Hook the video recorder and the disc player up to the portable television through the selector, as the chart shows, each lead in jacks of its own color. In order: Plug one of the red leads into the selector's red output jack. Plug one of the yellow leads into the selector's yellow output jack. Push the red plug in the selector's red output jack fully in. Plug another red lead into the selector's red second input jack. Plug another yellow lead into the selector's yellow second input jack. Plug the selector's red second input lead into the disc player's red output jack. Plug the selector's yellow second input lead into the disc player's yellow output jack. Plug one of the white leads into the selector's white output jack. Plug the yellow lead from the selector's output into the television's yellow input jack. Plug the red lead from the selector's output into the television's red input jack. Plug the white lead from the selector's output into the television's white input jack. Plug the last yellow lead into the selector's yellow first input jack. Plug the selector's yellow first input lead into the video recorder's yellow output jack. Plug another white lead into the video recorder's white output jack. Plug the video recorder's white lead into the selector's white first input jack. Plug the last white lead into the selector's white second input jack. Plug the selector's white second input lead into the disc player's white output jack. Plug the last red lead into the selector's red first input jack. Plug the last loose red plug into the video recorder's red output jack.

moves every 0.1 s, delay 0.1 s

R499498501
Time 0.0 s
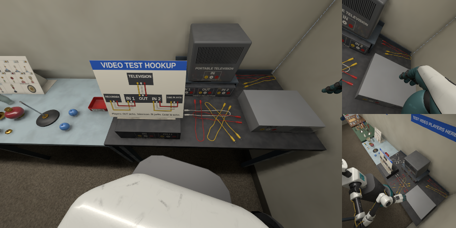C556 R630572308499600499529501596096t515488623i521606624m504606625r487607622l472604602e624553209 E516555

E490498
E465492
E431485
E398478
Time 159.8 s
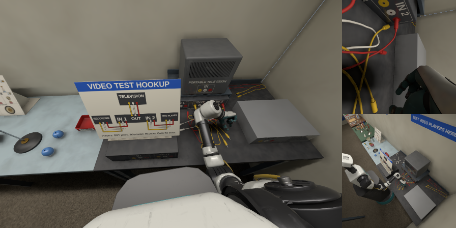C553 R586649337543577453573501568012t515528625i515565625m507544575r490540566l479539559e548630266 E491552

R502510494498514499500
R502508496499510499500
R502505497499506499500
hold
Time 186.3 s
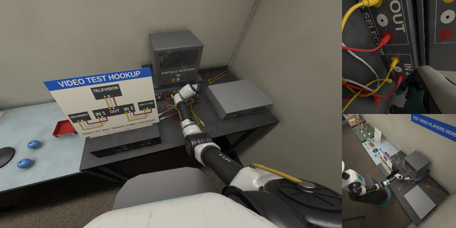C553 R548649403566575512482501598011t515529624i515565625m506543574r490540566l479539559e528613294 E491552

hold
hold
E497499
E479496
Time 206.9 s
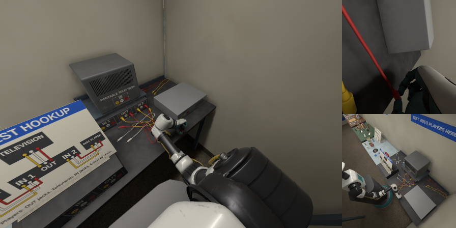C546 R525664364551582475543501590001t518535606i520556607m507545563r490543556l478542551e527633284 E462545

R507499499500498500500
R507499499501498500500t501508495i500493497
R507498499501498500500
R507498499500498500500
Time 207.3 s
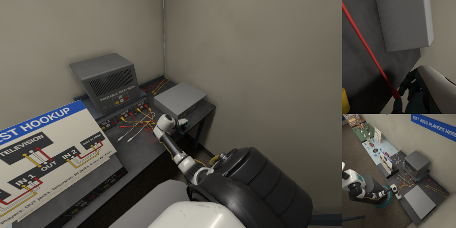C546 R527664364552583477541500591001t518535606i519556607m507545563r490543556l478542551e530633283 E462545

R507499499500498500500
R506499500500498500500t500505499i501496498
R499498499500500500500t499499503i500500502m500499508r501497507l501498507
Rt499501503i500499502m500499512r501497510l501497509
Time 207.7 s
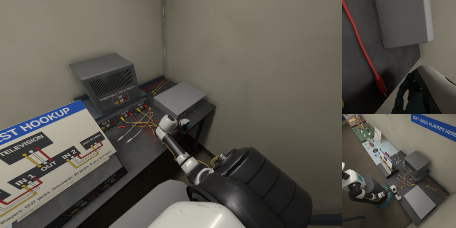C546 R530664364552582478538500592000t518540604i520552606m507545563r490543556l478542551e533633282 E462545

Rt499502502
Rt500504501
Rt500502498i500497498m499500500
Rt501505496i501494496m500500498r500500498l500501498
R497494501t501503497i501496497
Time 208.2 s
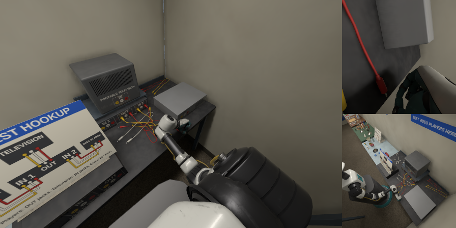C546 R529664364552582478539501592000t517541606i519552608m506543574r490540566l479539559e533633283 E462545

R492486503t500497500i499504500r500500499l500500499
R483478506500499502500t500490501i499512501m500500501r500500502l500499501
R476474507499499504500t500488502i498513501l500500502
R470479507497497509500
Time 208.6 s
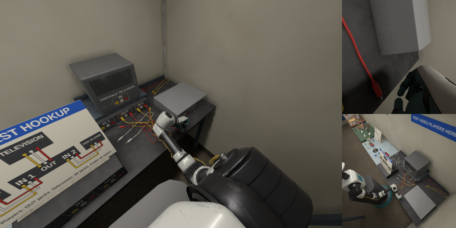C546 R524658366551583478538501592002t518534606i518559608m507544573r491540565l478539559e530633285 E462545

R467489507495496514500t500496500m500500501
R466498506494494517500
R466501505494494518500
R467502505494494518500
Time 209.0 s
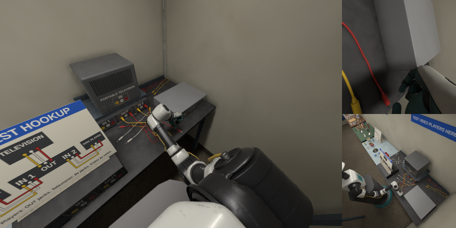C546 R511655369536590475531514594011t518528607i517565608m507543574r491540566l478539560e523630290 E462545

R467501506494495519500
R469501506494495519500
R469500506494494519500
R470501506494494518500
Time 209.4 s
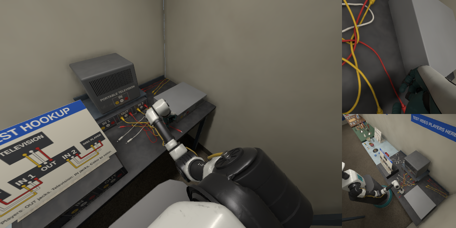C546 R496657371512594467516530594011t518528607i517565608m507543574r491540566l478539560e521627295 E462545

R469500507495494518500
R471501506495495517500
R474501505496496516500
R480502503496497512500
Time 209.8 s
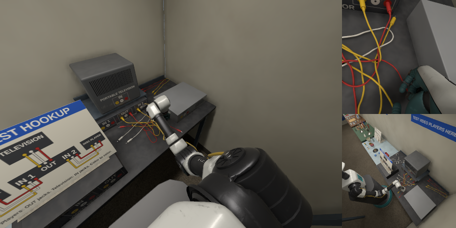C546 R485658374495592461503539592011t518528607i517565608m507543574r491540566l478539560e521625299 E462545

R485500501497497509500
R491499500499498506500
R496499499
hold
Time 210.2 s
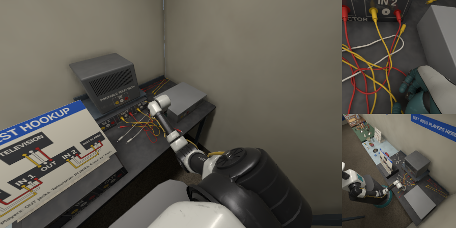C546 R479658374486590458495542591011t518528607i517565608m507543574r491540566l478539560e521624301 E462545

hold
R500498499
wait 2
R504498499502501497500
R508497498504501494500
R511496497507501490500
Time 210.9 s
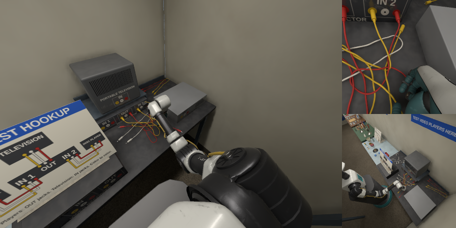C546 R480658375488591460497540591011t518528607i517565608m507543574r491540566l478539560e521624301 E462545

R513496496509501488500
R514496496510501486500
R516496496510502485500
R517496497511502485500
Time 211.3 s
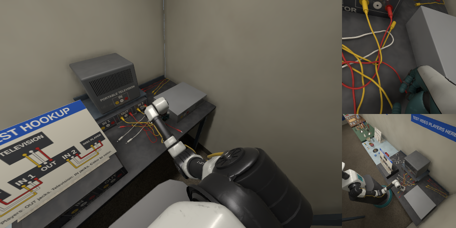C546 R486658374503596471504529596011t518528607i517565608m507543574r491540566l478539560e519627296 E462545

R518497496510503485500
R519498496510504484500
R520499495509505484500
R522500494507507484500
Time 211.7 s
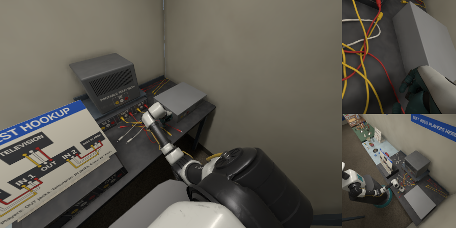C546 R494657374522596484513513598011t518528607i517565608m507543574r491540566l478539560e517629290 E462545

R524501493506509485500
R525503493503512486500
R526505492501514488500
R526505492499516490500
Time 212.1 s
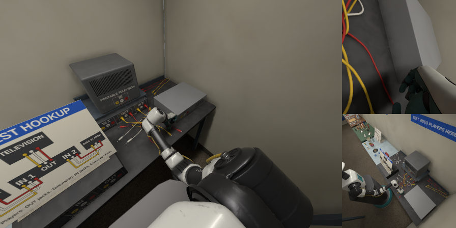C546 R505658372539591485528503596011t518528607i517565608m507543574r491540566l478539560e517630286 E462545

R525505491499517492500
R522504491498516494500
R519503492498513495500
R514502494498510496500
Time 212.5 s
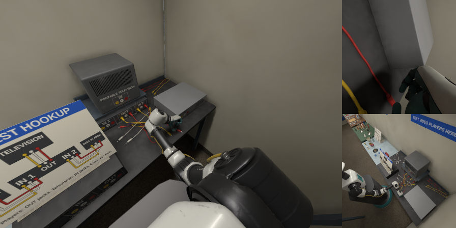C546 R514661368544586474549501587011t518528607i517565608m507543574r491540566l478539560e519630289 E462545

R510501496499507497500
R505500497
R502499498500501499500
hold
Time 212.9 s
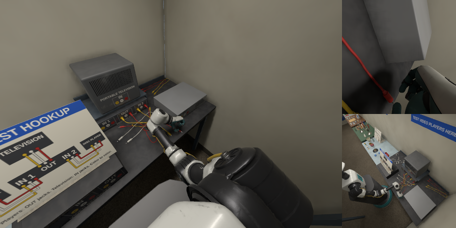C546 R518662367544585470556501583011t518528607i517565608m507543574r491540566l478539560e520630290 E462545

hold
R498500500
R495502502500499500500
R493505503500498500500
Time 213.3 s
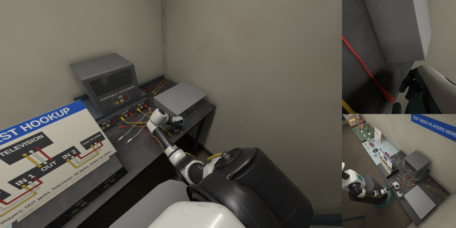C546 R518662367544584470556500583011t518528607i517565608m507543574r491540566l478539560e520630290 E462545

R492507503500498500500
R493511502
R495511501500499500500
R498510500
